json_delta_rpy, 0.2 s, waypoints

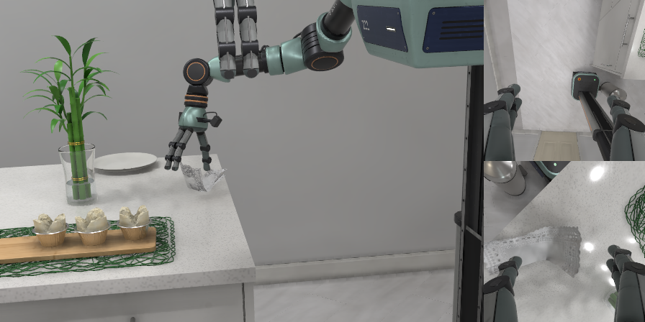R 442 -546 985, 16 20 -97, 62 74 25, 126, tips 0 -74 145, 12 73 146, -12 73 146. L 413 361 1343, 0 0 -100, 0 -100 0, 126, tips 0 75 145, 12 -74 147, -12 -74 147. Camera 485 1097 1415, -10 -96 -25, -99 12 -4

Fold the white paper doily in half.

{"right": {"position": {"x": -1.2, "y": -0.6, "z": -26.6}, "rotation": {"roll": -0.2, "pitch": -0.1, "yaw": -0.1}, "thumb": {"thumb_x": 0.0, "thumb_y": 0.1, "thumb_z": 0.1}, "index": {"index_x": 0.0, "index_y": -0.5, "index_z": 0.0}, "middle": {"middle_x": 0.0, "middle_y": 0.1, "middle_z": -0.2}}, "left": {"position": {"x": -1.8, "y": -0.1, "z": 0.5}}}
